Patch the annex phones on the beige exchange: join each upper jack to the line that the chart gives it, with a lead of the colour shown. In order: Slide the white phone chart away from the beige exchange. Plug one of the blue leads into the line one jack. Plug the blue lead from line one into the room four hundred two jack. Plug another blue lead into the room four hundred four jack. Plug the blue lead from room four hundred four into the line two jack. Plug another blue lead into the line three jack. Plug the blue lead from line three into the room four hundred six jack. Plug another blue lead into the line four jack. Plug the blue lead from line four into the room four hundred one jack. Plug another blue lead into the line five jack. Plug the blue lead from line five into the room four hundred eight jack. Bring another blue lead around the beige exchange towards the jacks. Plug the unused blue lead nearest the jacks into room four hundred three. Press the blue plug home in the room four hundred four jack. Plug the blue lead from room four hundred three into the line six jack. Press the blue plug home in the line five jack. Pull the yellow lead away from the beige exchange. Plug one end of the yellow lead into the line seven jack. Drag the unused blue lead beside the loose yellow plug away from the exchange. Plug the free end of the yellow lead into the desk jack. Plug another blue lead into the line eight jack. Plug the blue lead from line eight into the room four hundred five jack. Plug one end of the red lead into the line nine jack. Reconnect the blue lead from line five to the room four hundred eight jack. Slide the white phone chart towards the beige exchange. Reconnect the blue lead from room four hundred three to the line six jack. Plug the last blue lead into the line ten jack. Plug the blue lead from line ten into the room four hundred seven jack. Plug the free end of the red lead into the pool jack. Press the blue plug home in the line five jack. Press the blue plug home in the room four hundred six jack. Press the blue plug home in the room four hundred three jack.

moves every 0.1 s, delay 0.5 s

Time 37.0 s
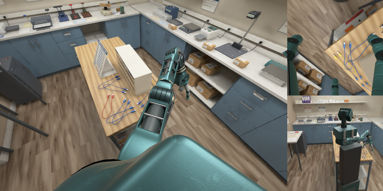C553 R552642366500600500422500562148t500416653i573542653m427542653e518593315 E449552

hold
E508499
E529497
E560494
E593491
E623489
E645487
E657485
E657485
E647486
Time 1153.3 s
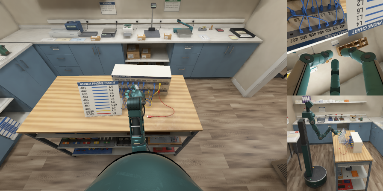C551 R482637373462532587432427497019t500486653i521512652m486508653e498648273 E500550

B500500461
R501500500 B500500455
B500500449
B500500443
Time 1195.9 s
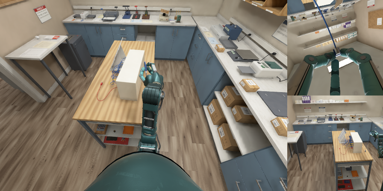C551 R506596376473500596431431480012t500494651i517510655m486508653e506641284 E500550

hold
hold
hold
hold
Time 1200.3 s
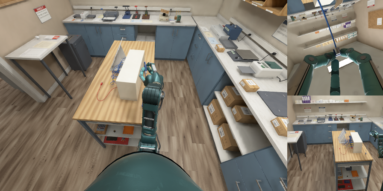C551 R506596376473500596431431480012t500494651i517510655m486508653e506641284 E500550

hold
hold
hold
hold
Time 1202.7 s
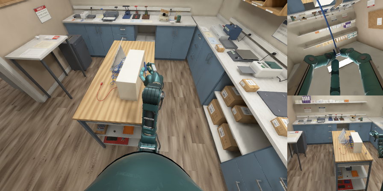C551 R506596376473500596431431480012t500494651i517510655m486508653e506641284 E500550

R482496495500495500500
R477497495500493500500
R475497495500492500500
R475498496500491500500
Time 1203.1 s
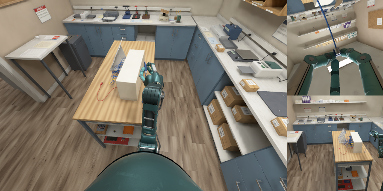C551 R506596376473500596431431480012t500494651i517510655m486508653e506641284 E500550

R476498497500491500500
R476499499500491500500
R474499501500490500500
R474500503500490500500
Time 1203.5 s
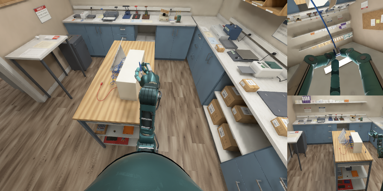C551 R498595374465500594432431475012t500494651i517510655m486508653e505641284 E500550

R475500505500490500500
R475501506500489500500
R476501507500489500500
R477501508500488500500
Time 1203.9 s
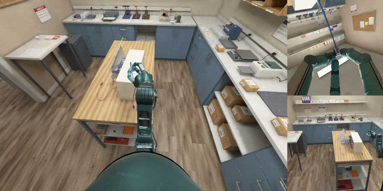C551 R487594372454500589436431467012t500494651i517510655m486508653e503641285 E500550

R477501509500488500500
R477502509500489500500
R476502508500490500500
R475503507500491500500
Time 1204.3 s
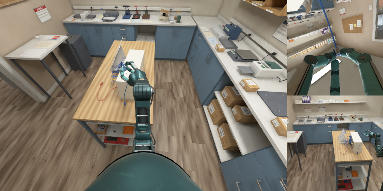C551 R476595374441500581442431458012t500494651i517510655m486508653e501640287 E500550

R476506506499493500500
R477510506499494500500
R480514505499496499500
R482516504499497498500
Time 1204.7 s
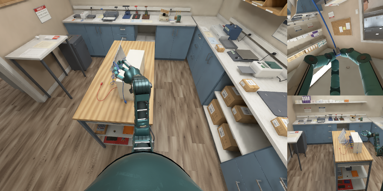C551 R466595377429500570449431449012t500494651i517510655m486508653e500638290 E500550

R482517503498498497500
R482517503498498497500
R480517502498498497500
R479516502497498497500
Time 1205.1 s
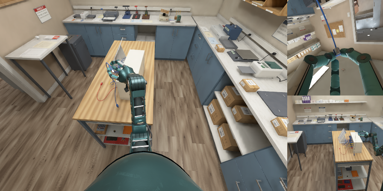C551 R456598380422501563455430444012t500494651i517510655m486508653e498636292 E500550

R479515501497498497500
R479514501497499497500
R480515502497499496500
R479515502497499496500
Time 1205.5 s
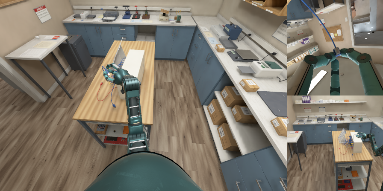C551 R448606381420505560454431444012t500494651i518510655m486508653e494637291 E500550

R479515502497499496500
R478516502496499496500
R478515502496499496500
R478514501497499496500
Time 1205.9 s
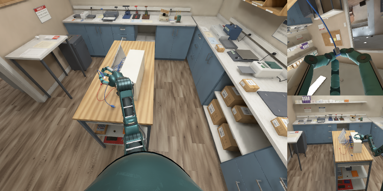C551 R439612381419512558452431446012t500494651i518510655m486508653e491637290 E500550

R478514501497499496500
R478515501497499495500
R479515501497499495500
R480515500497499496500
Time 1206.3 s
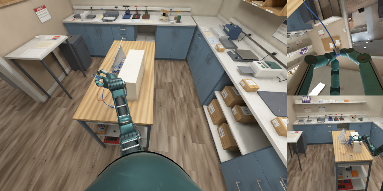C551 R430619382419519555449431449012t500494651i518510655m486508653e486635291 E500550

R480517500496500496500
R481518501496500495500
R483520500496499494500
R487522499496498494500
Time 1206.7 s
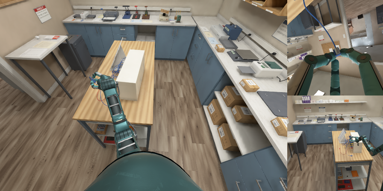C551 R421625383420527553445432451012t500494651i518510655m486508653e481633292 E500550

R489523498496498494500
R491523498496498494500
R492524497496497494500
R493524496496497495500
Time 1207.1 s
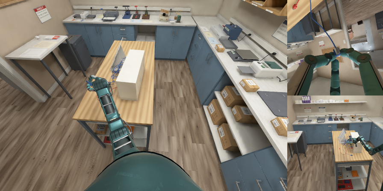C551 R413633383421534551441434454012t500494651i518510655m486508653e476631293 E500550

R493524496496497495500
R493524496496496494500
R495524496496496494500
R497524495497496494500
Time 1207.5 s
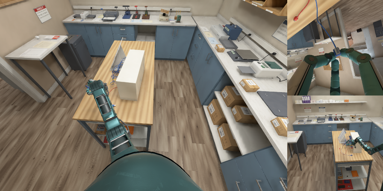C551 R409643382423544546437436456012t500494651i518510655m486508653e473629293 E500550

R500524495497495495500
R503523495497495495500
R507523496498495495500
R510522497498495495500
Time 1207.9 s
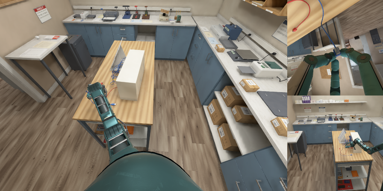C551 R406653380425553539434439456012t500494651i518510655m486508653e471627294 E500550

R514522496498495496500
R515520496498494497500
R517520494498494497500
R516518494499495497500
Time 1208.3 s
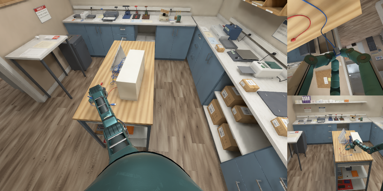C551 R406663378426560532433442454012t500494651i518510655m486508653e470626295 E500550

R513514496499496497500
R509508497
R505504499
R502502499
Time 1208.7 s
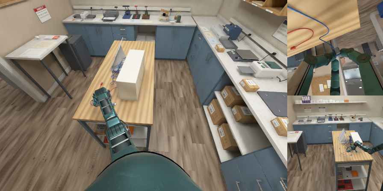C551 R411672376427564524434444450012t500494651i518510655m486508653e473627295 E500550

R500500500500499500500
hold
hold
R502499500498501501500
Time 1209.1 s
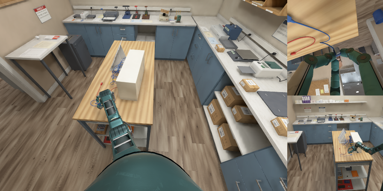C551 R416678374428567520435446447012t500494651i518510655m486508653e476629294 E500550

R504499500496501501500
R506500500494501502500
R507501499492502503500
R508501499491502503500
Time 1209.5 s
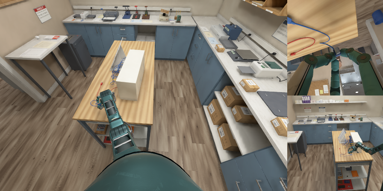C551 R417678374428567519435446446012t500494651i518510655m486508653e476629294 E500550

R509499500491502503500
R508499500491502504500
R508500499492502504500
R506500499494501503500
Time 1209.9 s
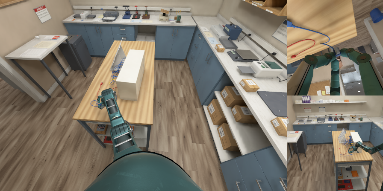C551 R418678374427567516435441451012t500494651i518510655m486508653e477628296 E500550

R504500499496500501500
R502500500498500501500
hold
R500500500
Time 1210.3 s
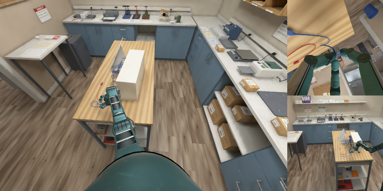C551 R422678374424564510437432461012t500494651i518510655m486508653e479626299 E500550

hold
hold
R500504500e500505500
R500512500e500512500
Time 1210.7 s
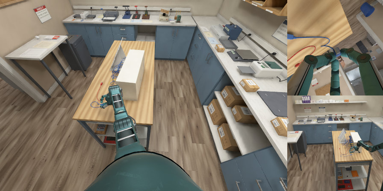C551 R423678373423563508439429465012t500494651i518510655m486508653e480624301 E500550

R500521500e500519500
R500526500e500522500
R500526500e500522500
R500523500e500521500
R500521500e500521500
R500520500e500522500
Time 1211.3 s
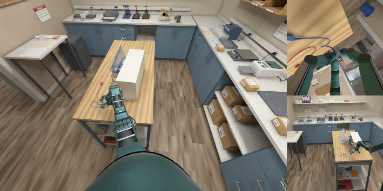C551 R423678373423563508439429465012t500494651i518510655m486508653e480624301 E500550

R500518500e500522500
R500511500e500518499
hold
hold
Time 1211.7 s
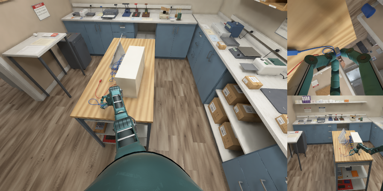C551 R423680373423563508439429465012t500494651i518510655m486508653e480624301 E500550

hold
hold
R500500500e500504500
Re500508500
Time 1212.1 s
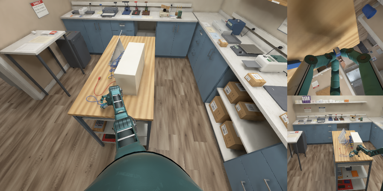C551 R423678373423563508439429465012t500494651i518510655m486508653e480624301 E500550

Re500512500
R500499500e500515500
Re500517500
Re499518501
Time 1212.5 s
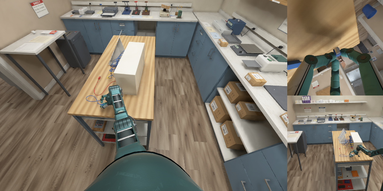C551 R423678373423563508439429465012t500494651i518510655m486508653e480624301 E500550

Re499518502
Re499519502
Re499518503
Re499517503
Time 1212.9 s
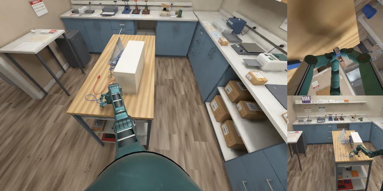C551 R423673373423563508438429465012t500494651i518510655m486508653e480625301 E500550

R500500500e499514503
Re499512503
R500501500e499509502
Re499507502
